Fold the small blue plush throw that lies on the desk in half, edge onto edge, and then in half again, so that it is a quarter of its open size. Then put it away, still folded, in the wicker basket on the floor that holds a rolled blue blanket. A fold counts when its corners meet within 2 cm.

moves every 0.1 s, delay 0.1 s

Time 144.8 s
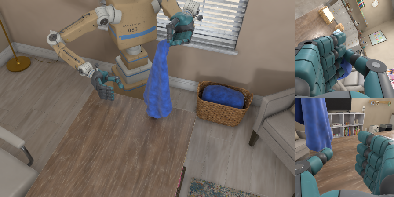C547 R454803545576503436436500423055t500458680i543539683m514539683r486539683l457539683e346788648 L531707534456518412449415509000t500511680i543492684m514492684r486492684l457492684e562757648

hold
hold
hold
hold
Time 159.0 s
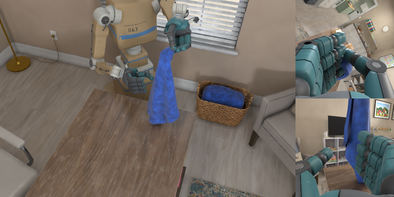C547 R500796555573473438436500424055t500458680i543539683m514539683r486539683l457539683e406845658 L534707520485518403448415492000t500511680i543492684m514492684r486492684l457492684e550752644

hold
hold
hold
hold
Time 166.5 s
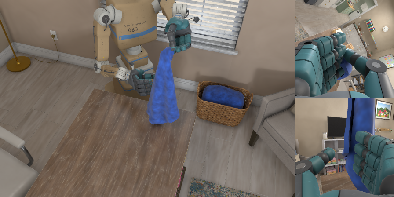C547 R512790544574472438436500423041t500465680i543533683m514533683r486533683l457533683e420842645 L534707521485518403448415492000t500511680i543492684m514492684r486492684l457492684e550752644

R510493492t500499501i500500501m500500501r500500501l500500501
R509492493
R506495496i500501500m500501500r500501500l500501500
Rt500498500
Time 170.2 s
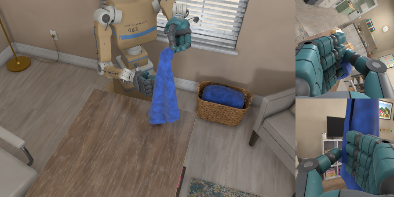C547 R517787538573472438436500424006t500481680i543513683m514513683r486513683l457513683e424840640 L534707521485518403448415492000t500511680i543492684m514492684r486492684l457492684e550752644

Rt500504500i500495500m500495500r500495500l500495500
Rt500504500i500495500m500495500r500495500l500495500
Rt500505500i500495500m500495500r500495500l500495500
Rt500501500i500498500m500498500r500498500l500498500
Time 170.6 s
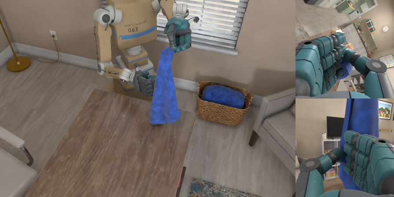C547 R517787538573472438436500424000t500483681i543508684m514508684r486508684l457508684e424840640 L534707521485518403448415492000t500511680i543492684m514492684r486492684l457492684e550752644

Rt500510496i500496498m500496498r500496498l500496498
Rt500520491i500491496m500491496r500491496l500491496
Rt500527487i500488495m500488495r500488495l500488495
Ri500489495l500489495
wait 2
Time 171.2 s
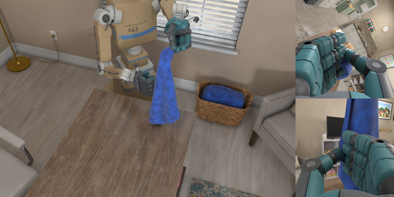C547 R517787538573472438436500424000t500485680i543505683m514505683r486506683l457505683e424840640 L534707521485518403448415492000t500511680i543492684m514492684r486492684l457492684e550752644

hold
hold
hold
hold
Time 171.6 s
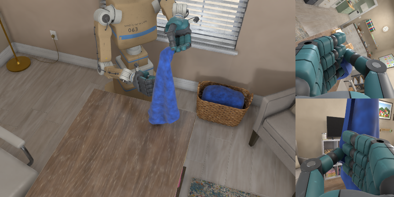C547 R517787538573472438436500424000t500485680i543505683m514505683r486506683l457505683e424840640 L534707521485518403448415492000t500511680i543492684m514492684r486492684l457492684e550752644

hold
hold
hold
hold
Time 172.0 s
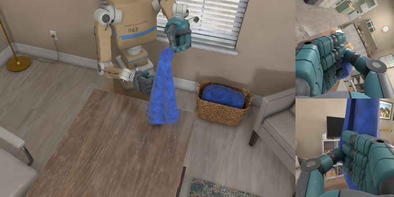C547 R517787538573472438436500424000t500485680i543505683m514505683r486506683l457505683e424840640 L534707521485518403448415492000t500511680i543492684m514492684r486492684l457492684e550752644

hold
hold
hold
hold
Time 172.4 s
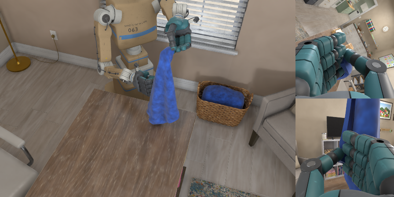C547 R517787538573472438436500424000t500485680i543505683m514505683r486506683l457505683e424840640 L534707521485518403448415492000t500511680i543492684m514492684r486492684l457492684e550752644

hold
hold
hold
hold
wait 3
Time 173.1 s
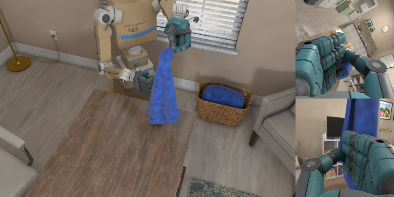C547 R517787538573472438436500424000t500485680i543505683m514505683r486506683l457505683e424840640 L534707521485518403448415492000t500511680i543492684m514492684r486492684l457492684e550752644

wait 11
R493491506498501505500 L505502503500499502500
R485484510495502510500 L511507504500498504500
R479478513493504514500 L516511505500498505500
R476475514493504516500 L518511506501498505500
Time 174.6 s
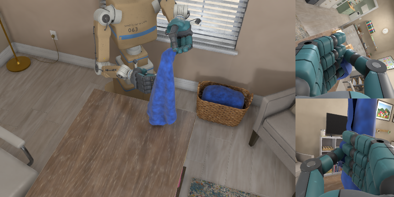C547 R512782542575478437434487426000t500486680i543505683m514505683r486506683l457505683e417838638 L538710521487518402452413491000t500511680i543492684m514492684r486492684l457492684e552756645

R474473515492504517500 L520512506501497505500
R474473515492504517500 L519512505501497506500
R476473515492504517500 L519514505501497506500
R477472514491504517500 L519514505501497506500
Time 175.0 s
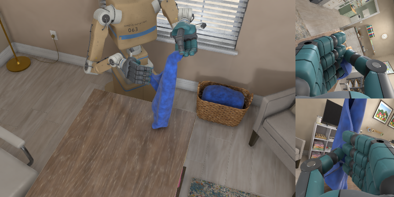C547 R500772548575491435437462433000t500486680i543505683m514505683r486506683l457505683e399829629 L546716522489519402460409487000t500511680i543492684m514492684r486492684l457492684e556762646

R480470512491503517500 L519514506501498505500
R483468510490502517500 L519515507501498505500
R487466508490502517500 L518516508501498505500
R489466506490502517500 L517517507501498505500
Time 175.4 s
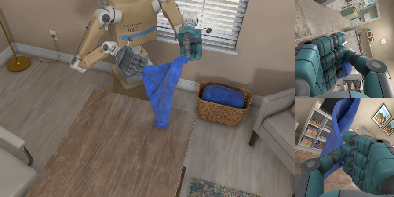C547 R493759552574501432447438442000t500486680i543505683m514505683r486506683l457505683e383808618 L554724524491520402468407484000t500510680i543492684m514492684r486492684l457492684e561769648

R489465505490501517500 L518516507501498506500
R489466505490501516500 L518516507501498505500
R491469505491501514500 L515514507500498504500
R493473505492501512500 L512512507500498504500
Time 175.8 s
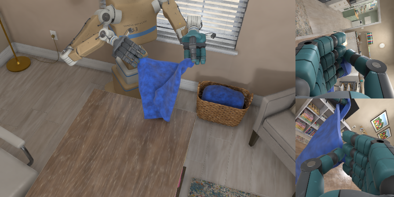C547 R489746553571509430464420453000t500486680i543505683m514505683r486506683l457505683e375786611 L561731526493520402476405482000t500510680i543492684m514492684r486492684l457492684e564776651

R494478503494500510500 L510509506501498504500
R494482503495500508500 L508507504
R495484503495501507500 L508506504500499502500
R495485504496501506500t500523488 L508506504500499502500
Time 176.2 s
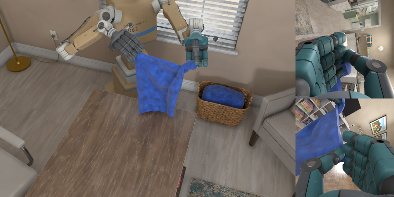C547 R486739554569513429475412460000t500486680i543505683m514505683r486506683l457505683e373776609 L565736528494521402480404481000t500510680i543492684m514492684r486492684l457492684e566779652

R497490503498500504500
hold
hold
hold
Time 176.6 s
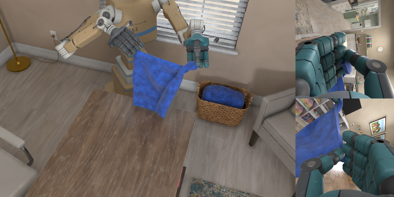C547 R486737554569514429478410461000t500486680i543505683m514505683r486505683l457505683e373773608 L566737528494521402481404481000t500510680i543492684m514492684r486492684l457492684e567780653

L502499502
hold
hold
hold
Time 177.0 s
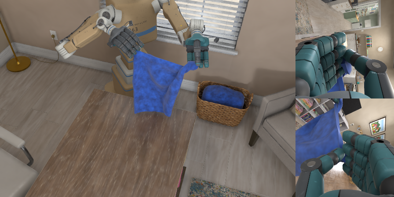C547 R486737554569514429478410461000t500486680i543505683m514505683r486505683l457505683e373773608 L566737528494521402481404481000t500510680i543492684m514492684r486492684l457492684e567780653

hold
hold
hold
hold
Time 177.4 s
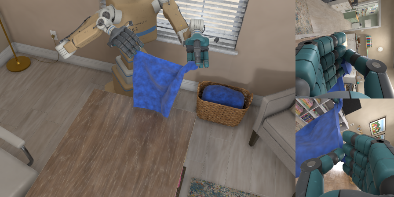C547 R486737554569514429478410461000t500486680i543505683m514505683r486505683l457505683e373773608 L566737528494521402481404481000t500510680i543492684m514492684r486492684l457492684e567780653

hold
hold
hold
hold
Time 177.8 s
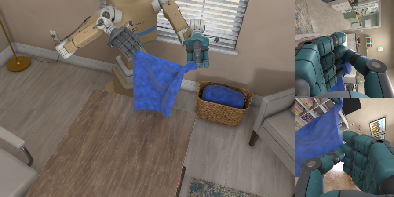C547 R486737554569514429478410461000t500486680i543505683m514505683r486505683l457505683e373773608 L566737528494521402481404481000t500510680i543492684m514492684r486492684l457492684e567780653

hold
hold
hold
hold
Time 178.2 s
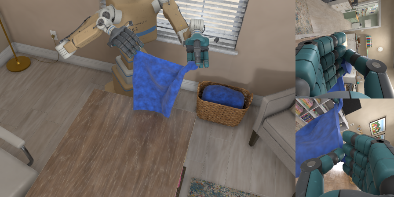C547 R486737554569514429478410461000t500486680i543505683m514505683r486505683l457505683e373773608 L566737528494521402481404481000t500510680i543492684m514492684r486492684l457492684e567780653

hold
hold
hold
hold
